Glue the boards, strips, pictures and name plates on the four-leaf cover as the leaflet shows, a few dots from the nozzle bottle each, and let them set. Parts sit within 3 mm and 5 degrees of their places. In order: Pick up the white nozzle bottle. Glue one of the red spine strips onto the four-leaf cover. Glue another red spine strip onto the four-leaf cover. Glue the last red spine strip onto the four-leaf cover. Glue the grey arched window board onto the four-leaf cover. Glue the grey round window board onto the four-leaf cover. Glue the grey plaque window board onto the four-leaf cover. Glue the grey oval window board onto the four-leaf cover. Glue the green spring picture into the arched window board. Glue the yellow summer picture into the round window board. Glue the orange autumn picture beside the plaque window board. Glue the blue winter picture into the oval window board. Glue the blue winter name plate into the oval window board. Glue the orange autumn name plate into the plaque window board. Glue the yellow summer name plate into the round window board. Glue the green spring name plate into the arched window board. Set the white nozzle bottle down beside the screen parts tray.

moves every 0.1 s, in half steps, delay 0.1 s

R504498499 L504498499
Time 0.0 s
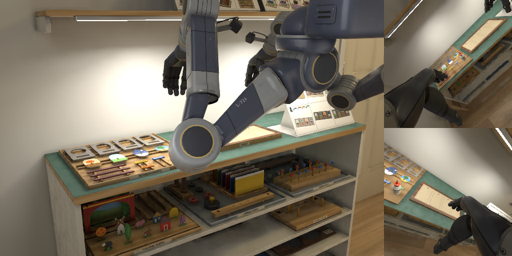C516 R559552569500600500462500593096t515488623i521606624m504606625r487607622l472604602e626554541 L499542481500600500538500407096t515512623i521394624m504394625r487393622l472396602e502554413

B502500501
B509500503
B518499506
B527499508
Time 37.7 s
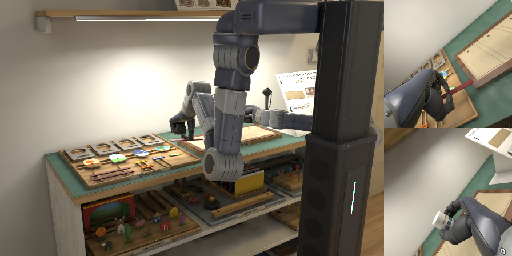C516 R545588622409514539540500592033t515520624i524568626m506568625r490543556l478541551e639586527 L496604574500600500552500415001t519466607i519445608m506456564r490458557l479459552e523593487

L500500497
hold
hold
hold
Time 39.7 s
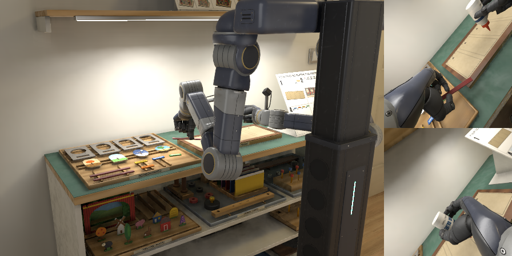C516 R545588622409515539540500592033t515519625i524568626m506568625r490543556l478541551e639586527 L499603577500600500520500402001t519466607i519445608m506456564r490458557l479459552e522593489

R502514499501502502500e508504511
R502516499e518508524
R503514500500500500500e526508535
R503508500e527506540 Lt499495498
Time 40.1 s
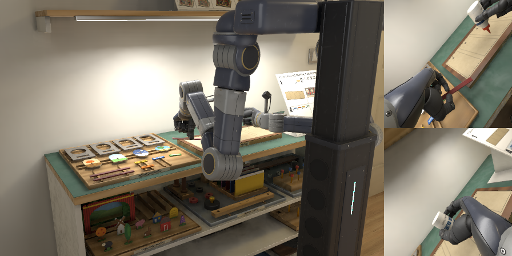C516 R545592622409514540540500592033t515519625i524568626m506568625r490543556l478541551e643587532 L499603577500600500520500402001t519466607i519445608m506456564r490458557l479459552e522593489

R500502500
hold
hold
hold
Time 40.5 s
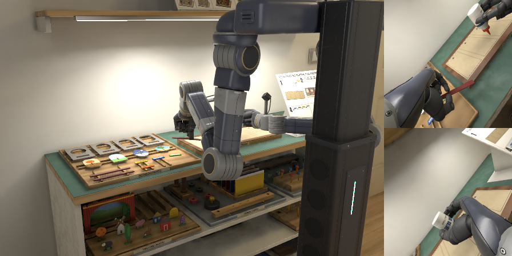C516 R545593622409514540540500592033t515519625i524568626m506568625r490543556l478541551e645588535 L499603577500600500520500402001t517466607i519445608m506456564r490458557l479459552e522593489

Rt502516497i499492497m500494498
Rt502522495i499489497m500492497
Rm500491497
Rt502522495i499489497
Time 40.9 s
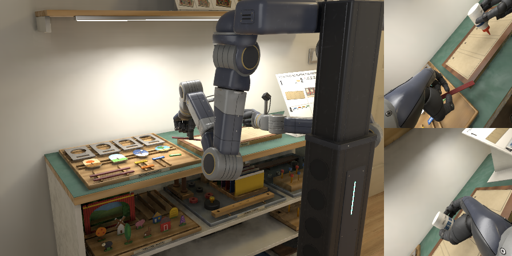C516 R545593622409514540540500592032t515520624i524568625m506568625r490543556l478541551e645588535 L499603577500600500520500402001t517466607i519445608m506456564r490458557l479459552e522593489

hold
hold
Rt502518496i498490497m500492498
Rt502516497i499491498m500493498
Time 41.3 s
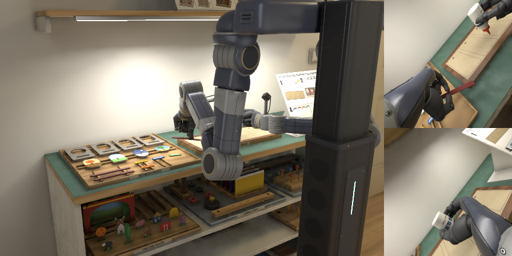C516 R545593622409514540540500592032t515520624i524567625m506568625r490543556l478541551e645588535 L499603577500600500520500402001t517466607i519445608m506456564r490458557l479459552e522593489

Rt502514497i499492498m500494498
Rt502513498i499493499m500495499
Lt501494497i500504498
Rt502512498i499494498
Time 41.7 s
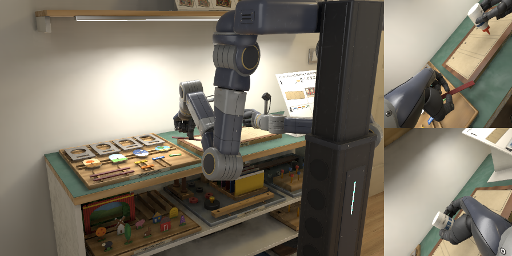C516 R545593622409514540540500592033t515520625i524568626m507568626r490543556l478541551e645588535 L499603577500600500520500402001t517466607i519445608m506456564r490458557l479459552e522593489

Rt502511498m499495498
R500500500500496497500i499494498
R497498500498490494500m500496499
R497496500496486491500t501511498
